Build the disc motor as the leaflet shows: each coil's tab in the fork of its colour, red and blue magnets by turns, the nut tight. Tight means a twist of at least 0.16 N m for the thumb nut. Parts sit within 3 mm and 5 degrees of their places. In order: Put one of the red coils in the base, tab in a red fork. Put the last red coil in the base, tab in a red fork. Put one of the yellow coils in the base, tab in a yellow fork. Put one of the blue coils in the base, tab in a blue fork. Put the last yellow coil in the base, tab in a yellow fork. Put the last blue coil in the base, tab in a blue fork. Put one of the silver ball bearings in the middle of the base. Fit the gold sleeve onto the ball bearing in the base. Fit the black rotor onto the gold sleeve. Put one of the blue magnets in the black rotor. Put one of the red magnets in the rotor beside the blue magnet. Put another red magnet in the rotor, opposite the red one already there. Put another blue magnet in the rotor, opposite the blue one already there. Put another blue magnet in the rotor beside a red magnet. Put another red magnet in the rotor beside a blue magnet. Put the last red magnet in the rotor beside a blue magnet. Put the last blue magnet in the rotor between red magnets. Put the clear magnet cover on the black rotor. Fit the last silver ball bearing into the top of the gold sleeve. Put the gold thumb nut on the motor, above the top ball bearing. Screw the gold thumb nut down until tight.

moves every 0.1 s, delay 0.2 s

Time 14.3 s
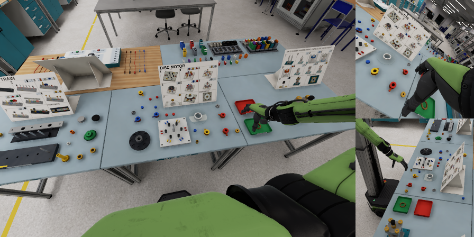C556 R593646347500600500482500598096t515488623i521606624m504606625r487607622e618539284 E490556

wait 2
Ri501500500r500489501
Ri502500500m501500500r500458494
Rm502500500r502436467
Rr503448447
Ri501500500r502476456
Rr501496478
Rr500499493
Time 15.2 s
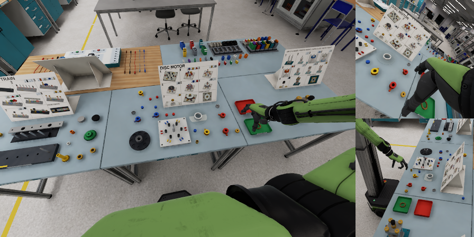C556 R593646347500600500482500598096t515488623i523606624m506606625r490540581e618539284 E490556

Rr500500495
hold
hold
hold
hold
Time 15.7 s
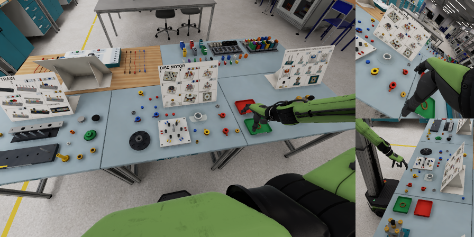C556 R593646347500600500482500598096t515488623i524605624m506606625r490540566e618539284 E490556

hold
B500500504
B500500516
B500500533
R498499501 B500500549
B500500560
B500500566
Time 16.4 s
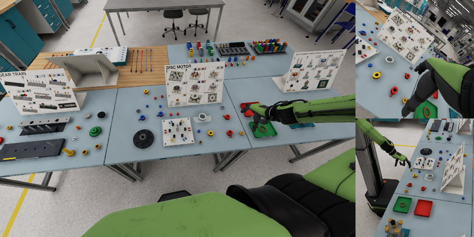C556 R593646347500600500482500598096t515488623i524605624m506606625r490540566e617539284 E490556

R499500500 B500500567
B500500562
B500500552
B500500539
B500500522
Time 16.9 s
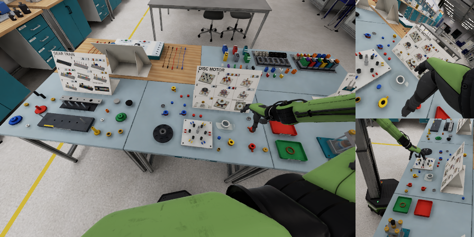C556 R593646347500600500482500598096t515488623i524605624m506606625r490540566e617538284 E490556

R501500499
R502500499
hold
hold
hold
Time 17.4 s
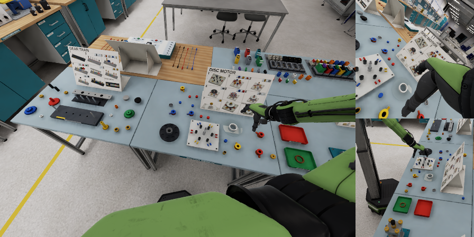C556 R593646347500600500482500598096t515488623i524605624m506606625r490540566e617539284 E490556

R499500500
hold
hold
hold
hold
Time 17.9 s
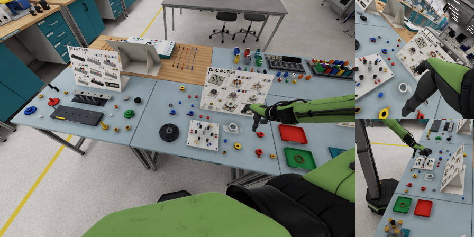C556 R593646347500600500482500598096t515488623i524605624m506606625r490540566e618539284 E490556

R503499502501502500500t500507501i500490501m500493500
R508497504503504499500t500512501i500485501m500488500
R515495507505506499500t500512501i500486500m500488500
R521494510506509499500t500513500i500489500m500488500
R527493511507512498500t500512500i500495500m500488500
R531493511509514498500t500506500i500495500m500495500
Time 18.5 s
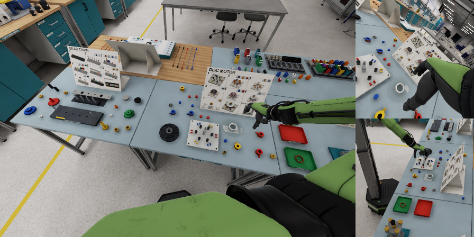C556 R598645349501600505489495599077t515500624i524590625m506594625r490540566e620541280 E490556

R532493508509515498500t500505500i500497500m500495500
R532493506509515498500t500503500m500499500
R531494505508515498500t500510500i500496500m500496500r500501498
R530495503508515498500t500502500i500498500m500499500r500500499
R530496501507516499500t500499500i500501500r501500500
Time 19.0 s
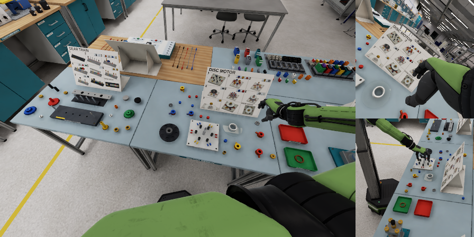C556 R615641355507598519515480597059t515510624i524584625m506585625r490540566e624548270 E490556

R530498498507516499500i500502500r500500501
R529499496506516499500t500497500i500501500r500500501
R528501494506516500500
R527503492505517500500
R526505491505517501500
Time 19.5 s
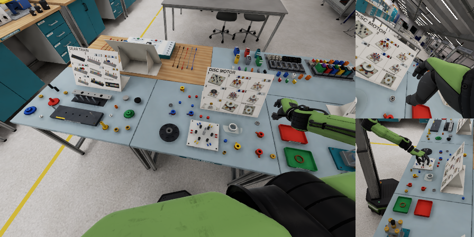C556 R631640355516595528542468585058t515511624i524583625m506584625r490540566e625558262 E490556

R524507489504516501500
R521510487504516501500
R518512486503517502500
R516514486503517502500
R513516485502517502500
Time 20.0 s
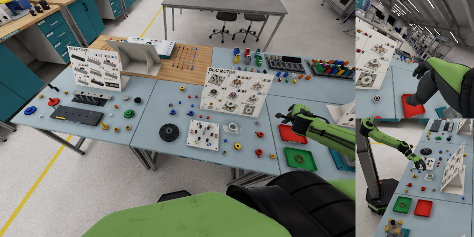C556 R644643350522593529564463567058t515510624i524583625m506584625r490540566e624567256 E490556

R510518484501517503500
R506520483501517503500
R503521482500516504500
R499523482500516505500
R495525483499516505500
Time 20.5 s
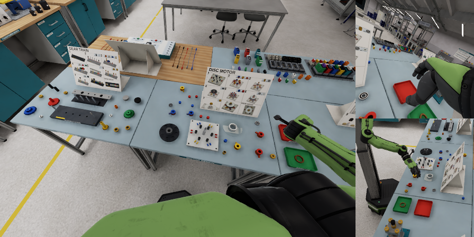C556 R651654340526594524586466539058t515510624i524583625m506584625r490540566e618586250 E490556

R491528483498516506500
R487530484497516506500
R483530485497516507500
R478530486496515507500
R473530487496514508500
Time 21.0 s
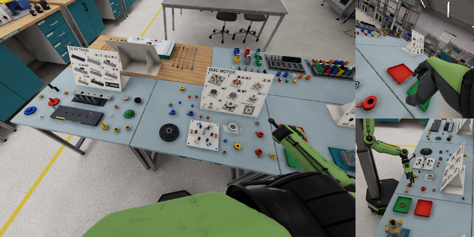C556 R646669331521597514597477512058t515510624i524583625m506584625r490540566e608602251 E490556

R471528489495513508500
R472524491495510507500
R474519492496508506500
R480512495497506504500
R486507498498504503500
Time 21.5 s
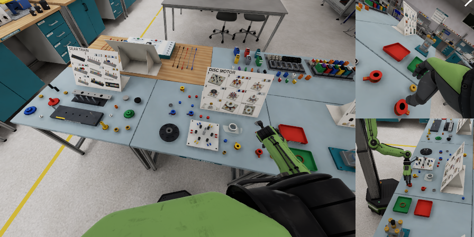C556 R633683324511599503599490492058t515510624i524583625m506584625r490540566e598611254 E490556

R493504500
hold
R500500500
hold
hold
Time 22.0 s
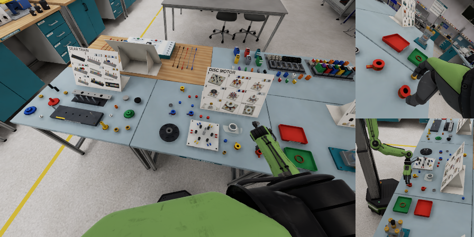C556 R627687323506600499599494486058t515510624i524583625m506584625r490540566e594615256 E490556

R500501500
R500504501500500501500
R499508501
R499512501500500502500
R499515501500500503500
R499517501500500503500
R499516501501501503500
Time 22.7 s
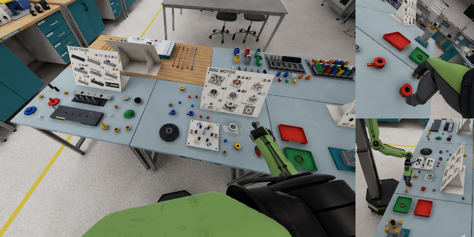C556 R627691323503600499599497485058t515510624i524583625m506584625r490540566e592616258 E490556

R499514501501501502500
R500510501500500502500
R500506501
hold
hold
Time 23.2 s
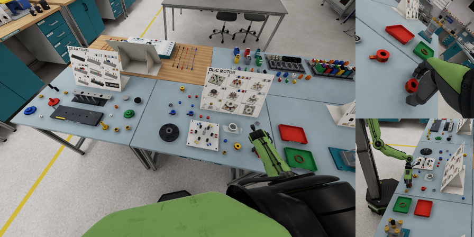C556 R626699324499600500599501485058t515510624i524583625m506584625r490540566e589617261 E490556

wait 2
Rt500504500i500496500m501496500
Rt500505500i500495500m501495500
Rt500505500i500495500m500495500
Rt500504500i500495500m500495500
Rt500504500i500495500m500495500
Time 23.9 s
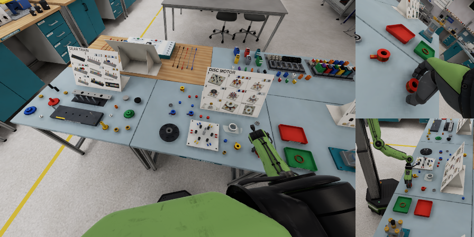C556 R626699324499600500599501485051t515514624i524579625m507580625r490540566e589617261 E490556

Rt500504500i500495500m500495500
Rt500504500i500495500m500495500
Rt500504500i500495500m500495500
Rt500504500i500495500m500495500
Rt500504500i500495500m500495500
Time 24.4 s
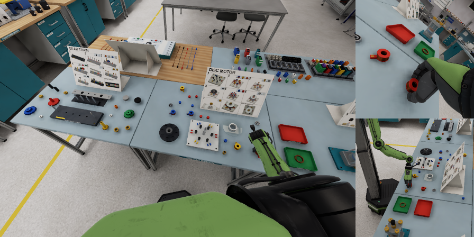C556 R626699324499600500599501485038t515519624i524572625m506573625r490540566e589617261 E490556

Rt500504500i500495500m500495500
Rt500505500i500495500m500495500
Rt500501500i500499500m500499500
Rt500510498i499496499m500496498r500500499
Rt501518495i499492497m499493496r500500497
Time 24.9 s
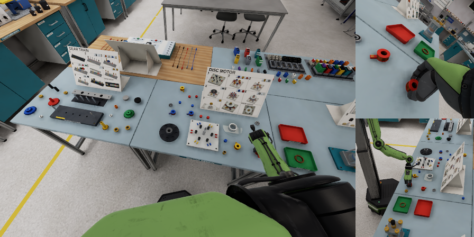C556 R626699324499600500599501485029t515523625i524566626m506567626r490540566e589617261 E490556

Rt502523494i499490497m499490496
Rt502521494i499490497r500500497
Rt502522494i498489497m500489496r500500497
R499495500
R499489501500499499500r500500497
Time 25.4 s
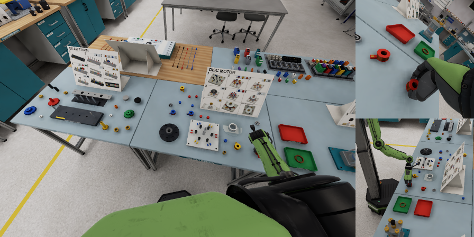C556 R626699324499600500599501485026t515525624i524566625m506567625r490540562e589617261 E490556

R499481501500499497500
R498473500500498496500i499489497r500501497
R492466502499496496500
R486464506499493497500
R478474509500489500500r500501498
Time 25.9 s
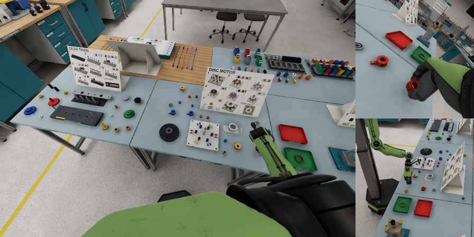C556 R625687324504600499599496489026t515525624i524566625m506566625r490541558e593615256 E490556

R474487510500485502500
R473496511499483504500
R474500511499483504500
R476501511500484504500
R477501511500484503500
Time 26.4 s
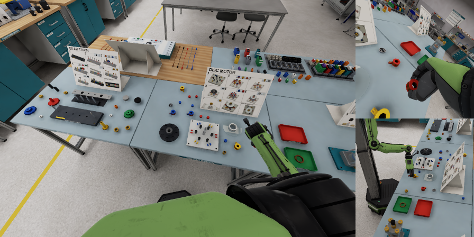C556 R612680330501600499599499516026t515525624i524566625m506566625r490542556e594615252 E490556

R477501510500483503500
R477500509500483502500
R477501509500483502500
R478502510500483502500
R477501511500483501500
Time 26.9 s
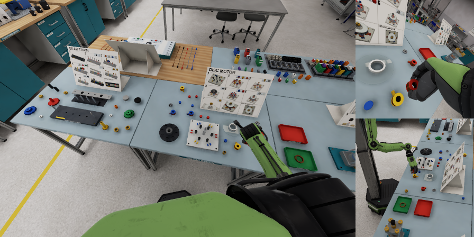C556 R599680335497600499589503545026t515525624i524566625m506566625r490542556e591617250 E490556

R477500511501483501500
R476500510501483500500
R475500509500483500500
R472500511500483500500
R470500513501483500500
